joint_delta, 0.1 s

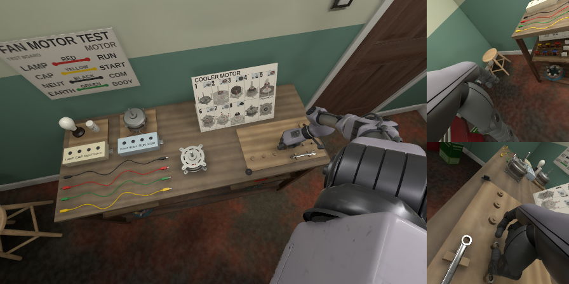R joints -29 50 48 132 -52 -120, 98 -590 21, 0 0 -100, 81 59 0, 10, tips 16 29 109, 22 64 110, 5 43 74, -11 40 66, -27 38 59. L joints -52 49 123 -4 -37 58, 265 414 198, 0 0 -100, -99 -14 0, 96, tips 15 12 123, 26 -105 124, 5 -106 125, -16 -106 122, -40 -102 103. Torso joints 662. Base. Head -57 65. Camera 193 -51 953, 23 -35 -91, -84 -54 0

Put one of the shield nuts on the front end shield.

R505498493496497498499t500500500i500500500m500500500r500500500l500500500 L500501500500500501500t500500500i500500500m500500500 B500500500
